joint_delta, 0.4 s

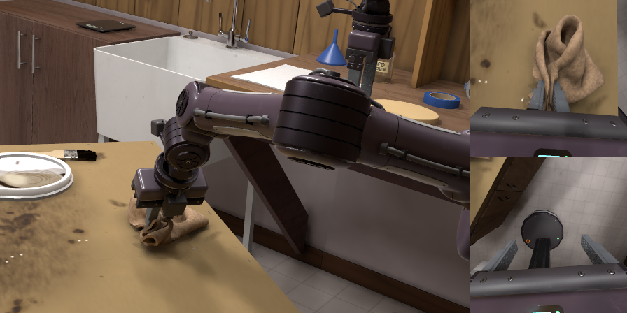R joints 153 31 -110 115 -84 54 167, 359 -109 1165, 0 0 -100, 0 -100 0, 110. L joints 113 43 -121 95 -43 11 101, 613 148 949, 36 -35 -86, -70 -71 -1, 13. Torso joints 684. Camera 105 1173 1492, 33 -88 -34, -92 -38 11

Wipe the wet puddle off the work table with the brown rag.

L501514512563491466531494
